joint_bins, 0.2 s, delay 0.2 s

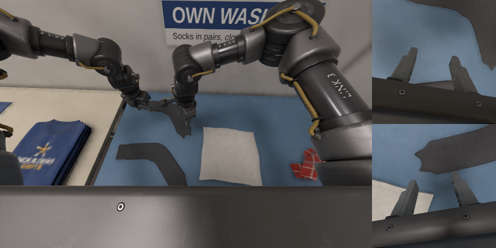R joints 102 -1 -108 100 -69 6 -104, 466 6 926, 4 2 -100, 91 42 5, 55. L joints 111 29 -127 110 -53 2 -26, 526 211 927, 12 -9 -99, -26 -96 5, 54. Torso joints 733. Base. Head 0 57. Camera 121 0 1415, 54 0 -84, 0 -100 0

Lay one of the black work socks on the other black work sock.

122 128 124 127 131 123 126 126 121 128 131 111 126 133 114 124 127 128 128 128 128 128
